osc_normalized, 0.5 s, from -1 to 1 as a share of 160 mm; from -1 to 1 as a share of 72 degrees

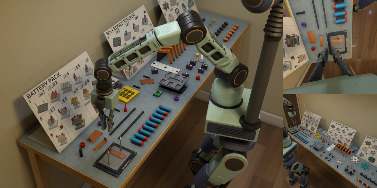R 491 287 157, 0 0 -100, -99 15 0, 16. Base. Camera 72 1303 1173, 20 -76 -61, -96 -26 1

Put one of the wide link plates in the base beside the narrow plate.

[0.158, -0.059, -0.120, 0.001, -0.003, 0.291, 0.77, 0.000, 0.000, 0.000]
